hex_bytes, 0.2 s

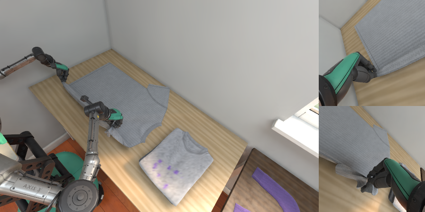R -171 759 437, -12 98 -15, 62 19 76, 0, tips 14 41 125, 22 51 126, 1 50 126, -12 47 122, -28 49 109. L -556 815 787, -16 96 -21, -61 -26 -74, 0, tips 15 -38 125, 22 -51 126, 4 -49 124, -12 -47 122, -27 -49 109. Base. Camera 887, 9 79 60, 99 -11 0

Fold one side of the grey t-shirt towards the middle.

80383F7E88127F0801FFF8008008008008008008008008008008008008008008007F97E77E97ED7FB7FEFED800800800800800800800800800800800800800800800800800800
